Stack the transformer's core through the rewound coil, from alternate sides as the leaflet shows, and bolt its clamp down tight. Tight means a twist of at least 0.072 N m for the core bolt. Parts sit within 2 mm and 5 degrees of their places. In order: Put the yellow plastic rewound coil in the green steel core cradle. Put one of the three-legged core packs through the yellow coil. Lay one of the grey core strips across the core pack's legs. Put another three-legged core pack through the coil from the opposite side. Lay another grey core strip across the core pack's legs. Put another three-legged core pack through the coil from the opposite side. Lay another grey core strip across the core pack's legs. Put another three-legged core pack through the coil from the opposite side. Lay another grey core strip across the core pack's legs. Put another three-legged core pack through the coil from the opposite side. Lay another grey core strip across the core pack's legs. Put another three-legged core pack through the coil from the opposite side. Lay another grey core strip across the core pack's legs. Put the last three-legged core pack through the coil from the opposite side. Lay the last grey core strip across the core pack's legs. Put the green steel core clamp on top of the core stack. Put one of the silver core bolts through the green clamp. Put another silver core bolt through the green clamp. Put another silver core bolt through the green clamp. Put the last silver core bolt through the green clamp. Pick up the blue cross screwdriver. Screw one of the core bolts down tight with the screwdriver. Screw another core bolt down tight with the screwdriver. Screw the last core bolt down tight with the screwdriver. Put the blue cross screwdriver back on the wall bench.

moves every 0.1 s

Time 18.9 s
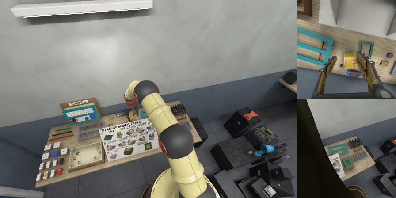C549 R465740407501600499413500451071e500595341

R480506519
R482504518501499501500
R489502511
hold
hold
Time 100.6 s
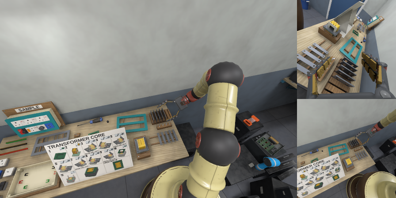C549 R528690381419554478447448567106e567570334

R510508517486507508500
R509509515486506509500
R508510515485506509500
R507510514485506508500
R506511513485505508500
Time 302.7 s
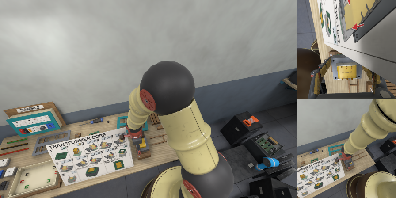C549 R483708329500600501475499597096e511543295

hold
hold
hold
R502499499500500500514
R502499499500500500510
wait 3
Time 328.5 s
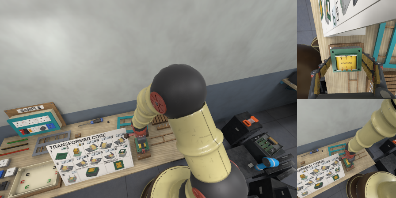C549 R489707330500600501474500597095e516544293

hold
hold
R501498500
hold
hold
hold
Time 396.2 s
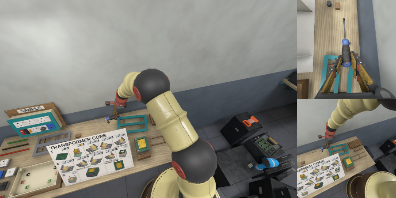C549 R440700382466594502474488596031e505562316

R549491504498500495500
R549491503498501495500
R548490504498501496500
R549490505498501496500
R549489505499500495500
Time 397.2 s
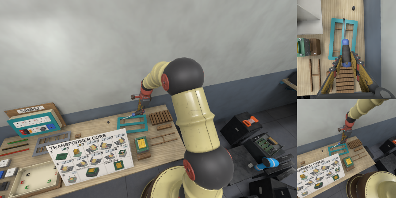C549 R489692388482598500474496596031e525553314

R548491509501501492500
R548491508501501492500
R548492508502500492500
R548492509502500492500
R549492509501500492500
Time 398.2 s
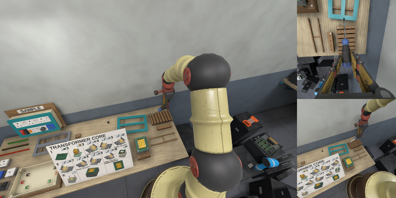C549 R537685397507600504474498596031e539549313

R547492509502500492500
R547493508502500492500
R548492509501501492500
R548492509501501492500
R547492509501500492500
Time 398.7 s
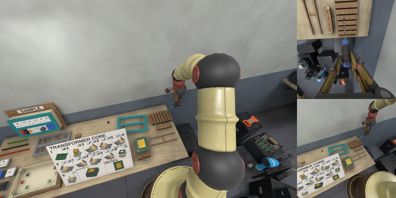C549 R561681402520598506474500597031e545550314

R547494508502500492500
R544502507502500492500
R539512505502500492500
R524521503501500494500
R509523502
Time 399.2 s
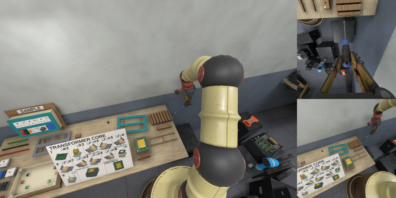C549 R580685406531595508474501597031e550554318

R501519500
R499512499501499499500
R499506498
R499504497
hold
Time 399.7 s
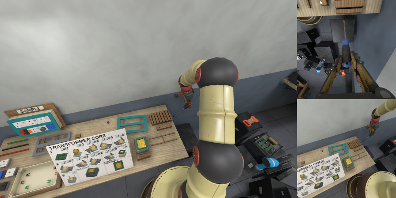C549 R581692406533594509474500596031e551557321

hold
hold
hold
R500498499
hold
R499498499
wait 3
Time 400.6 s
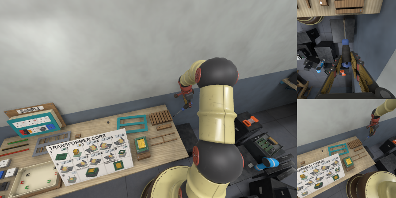C549 R581693406533594509474500596031e550557321

R497498498
R494498497
R492497496
R493496497
R493494497500500501500
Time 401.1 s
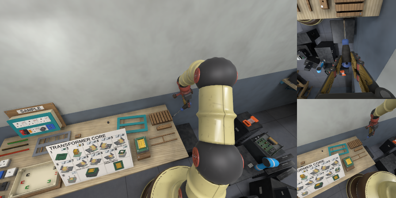C549 R578692405533594509474500596031e549557321

R493493497499500503500
R494492497499500503500
R493492497499501504500
R493492497499501505500
R493492498499500505500
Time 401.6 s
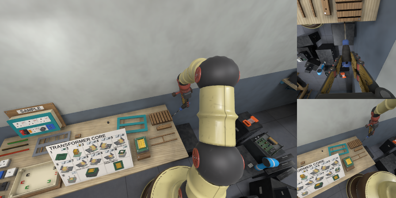C549 R575689404528596507474500597031e549555319

R493493497499500504500
R492492497499500504500
R491493496499501504500
R491493496499500505500
R492494497499500505500
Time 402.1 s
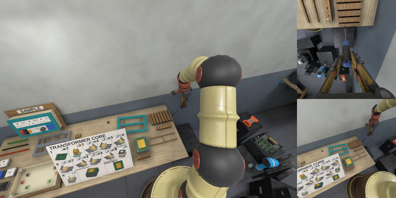C549 R571686403524597506474501596031e549553317

R493494497499500505500
R492494497
R491493497500501504500
R491493497500501505500
R492494497499500505500
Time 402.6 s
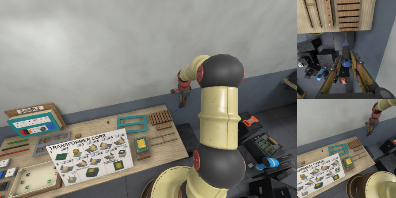C549 R568684402518598505474500597031e549552316

R492495497499500504500
R492495497499500504500
hold
hold
hold
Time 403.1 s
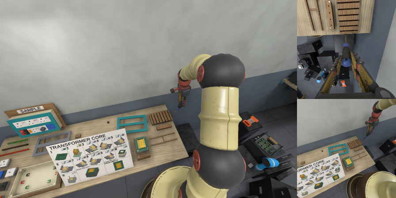C549 R565683402515599504474500597031e548551315

R496497498500500503500
R493496497499500503500
R491495496499500504500
R491496496499500504500
R491496497499500504500
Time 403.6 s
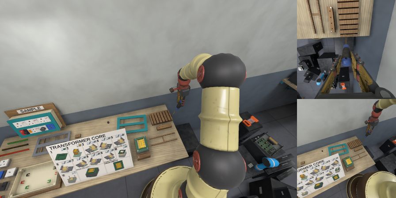C549 R562682401512599503474500597031e548550314

R492496497499500504500
R492495497499500504500
R492495497500500504500
R491496496499500504500
R491496496499500504500
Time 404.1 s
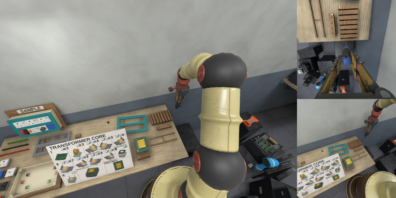C549 R558681400507600502474500597031e548550314

R492497496499500504500
R492497497499500504500
R492498497499500504500
R492498497499500504500
R493498497
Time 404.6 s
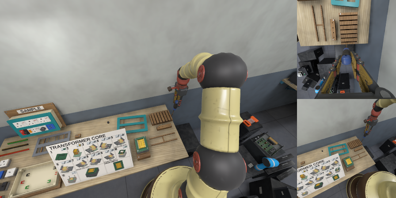C549 R554680399502600500474500596031e548549313

R494498497499500503500
R496498498
R497498498
R498498498500501502500
R498498498
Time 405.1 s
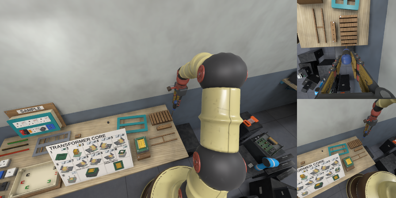C549 R553680398500600500474500597031e548549313

hold
hold
hold
R497498499
R496498498
R495498498
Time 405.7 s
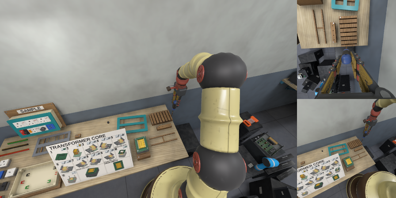C549 R552680398500600500474500597031e547549313

R495498497
R494498498
R494498497
R495498498
R495498497
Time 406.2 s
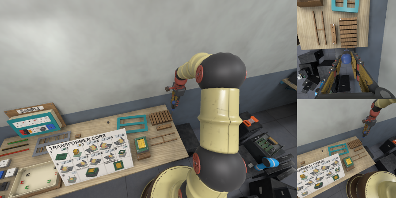C549 R550680397500600500474500597031e546549312

hold
hold
hold
R502490500
R504483500
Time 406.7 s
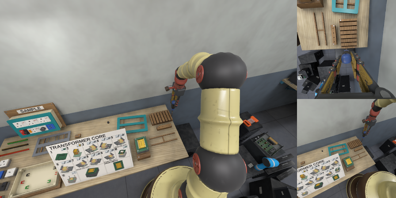C549 R550678397499600500475500597031e546548312

R504477499
R501478497
R498479493
R495483489
R493487484
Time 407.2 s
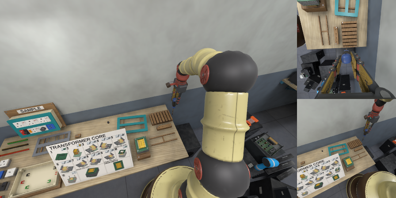C549 R549669394499600500475500597031e546544306

R492489482
R492491480
R491491480
R491491479
R491492479
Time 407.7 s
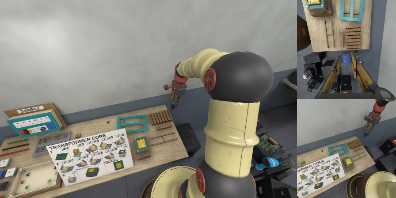C549 R545665386499600500475500597031e545540297

R492491480
R492491480
R492490481
R492491480
R493491480
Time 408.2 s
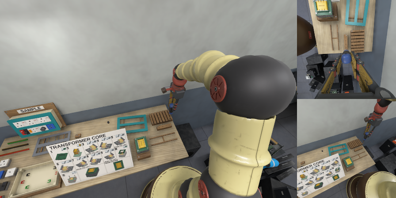C549 R540661375499600500474499597031e543536287

R493491479
R493491479
R492491480
R492491480
R492491482
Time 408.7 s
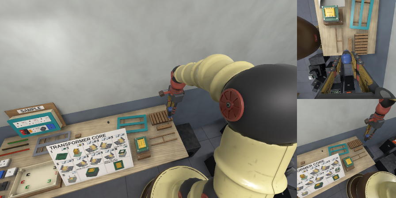C549 R536657365499600500474500597031e543533277

R496494488
R499496495
hold
hold
hold
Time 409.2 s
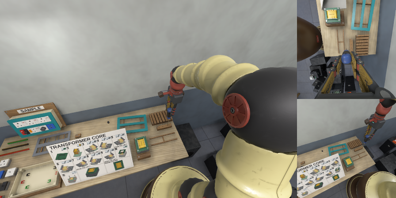C549 R535656363499600500474500597031e543533274

R495497495500492500500
R489496492500484499500
R486495491500480499500
R485495491500481500500
R486495491500481501500
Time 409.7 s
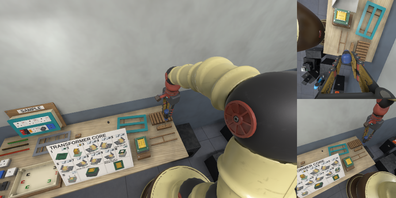C549 R529655360500600500448500586031e542532271

R486496491500481501500
R486496491500481501500
R486496490500481501500
R487495491500481500500
R487495491500481500500
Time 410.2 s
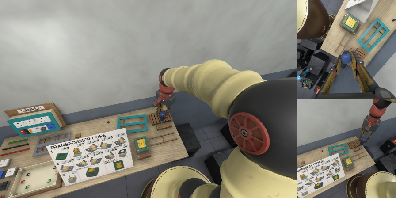C549 R521654355500600500422500563031e541532267

R486495491499481500500
R486495491499481501500
R487494492500481501500
R487494491500481501500
R487495490500481500500
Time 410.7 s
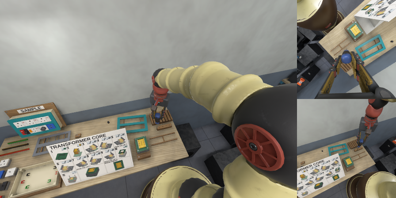C549 R514652351500600500405500533031e541531265

R486496490500480500500
R487497491500481501500
R487497492500481501500
R489498493500481501500
R490498494500481500500
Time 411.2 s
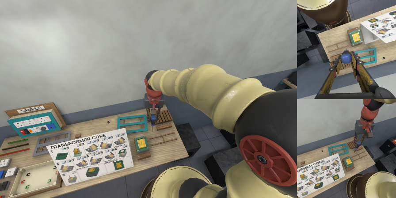C549 R507651347500600500400500498031e541531262

R490499494500481500500
R490499494500481500500
R491500494499481501500
R491500494499481501500
R491499495500481501500
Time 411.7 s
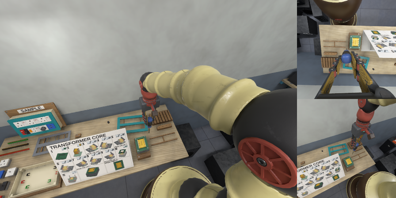C549 R501652344500600499407500464031e540531263

R490499494501481500500
R490499494500481500500
R490500494500481500500
R491500495500481501500
R492501495500482501500
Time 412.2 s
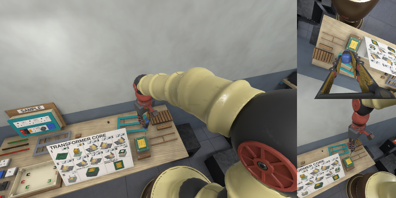C549 R496652342500600500424500434031e540531263

R496500496500488501500
R499499498
hold
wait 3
R502498499
hold
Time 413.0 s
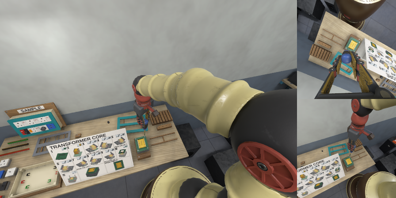C549 R495653341500600500429500429031e540531263

hold
R502498500
R502498500500500499500
R501498499500496499500
R501499499500478500500
R501499499500459501500
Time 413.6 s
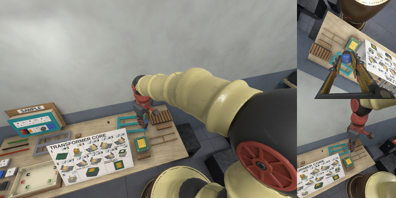C549 R495653342501600500439500421031e540531263

R502498499500448501500
R502497499500446500500
R501498499500446500500
R501498499501446500500
R501498499501445500500
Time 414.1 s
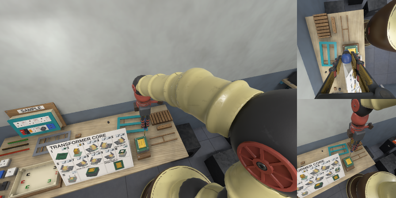C549 R495653342500600500529500404031e540531263

R502498499500445500500
R502498499500446500500
R501498499500446500500
R501498499500446500500
R501499499500449500500
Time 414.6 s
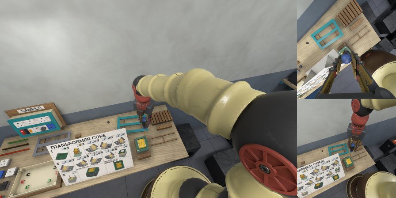C549 R495653342500600500596500471031e540531262

R501499499500467500500
R501499499500487500500
hold
R502498499
hold
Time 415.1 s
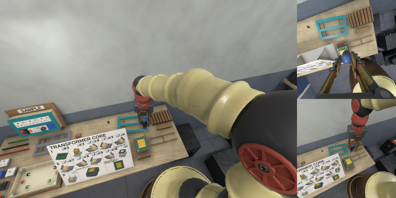C549 R495653342500600500600500500031e540531262

hold
R501500501
R500502503
R499503504
R499503503
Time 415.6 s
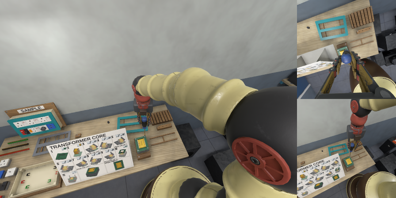C549 R495654343500600500600500499031e539532264

R501503502
R502502500
R502502499
R501502499
R501501499
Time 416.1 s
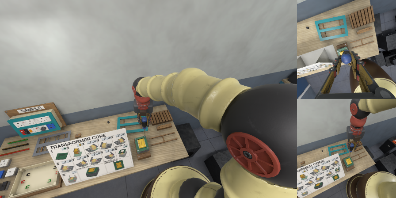C549 R495656344500600500600500499031e538532266

hold
hold
hold
R501499500
hold
R501501500
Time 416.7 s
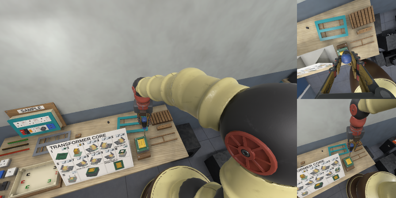C549 R495657344500600500600500499031e538532266

R501501499
R501502499
R501501499
R501500500
R501499500
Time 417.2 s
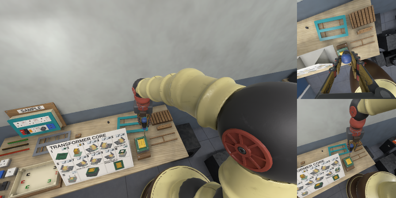C549 R494658344500600500600500499031e538532267

hold
hold
R501499499
R501500499
R501501499
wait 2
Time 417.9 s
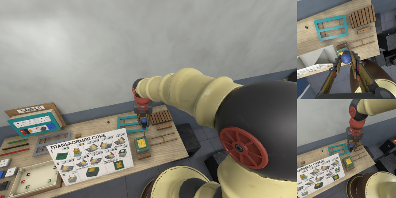C549 R494659344501600500600499499031e537532268

R501500500501499501500
hold
hold
R501500498
hold
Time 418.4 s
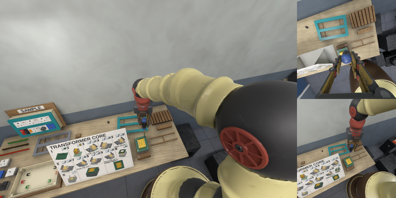C549 R494659344501600500600499500031e537532267

R501500497
hold
R502501497
hold
hold
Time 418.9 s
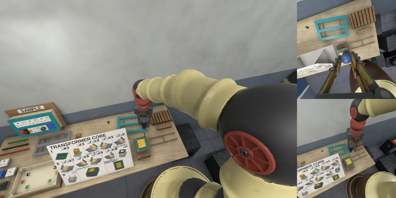C549 R494659343500600501600500500031e538532266

R501501498
hold
hold
R502501497
hold
